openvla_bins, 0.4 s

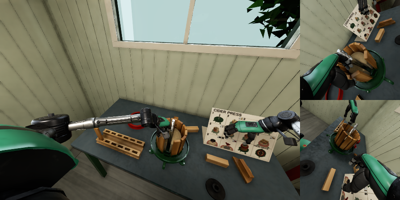R 466 215 554, 0 81 59, -86 -30 41, 65, tips 15 6 124, 21 87 126, 4 87 126, -13 87 122, -27 89 109. L 72 193 592, -1 78 63, -77 39 -50, 36, tips 15 -21 125, 24 -72 126, 7 -73 126, -10 -40 66, -21 -39 59. Base. Camera 771, 0 -81 -58

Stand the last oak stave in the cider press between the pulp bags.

128 128 128 128 128 128 172 128 128 128 128 128 128 128 128 128 128 128 128 128 128 128 74 118 137 127 116 120 97 128 128 128 128 128 128 128 128 128 128 128 128 128 128 128 128 128 128
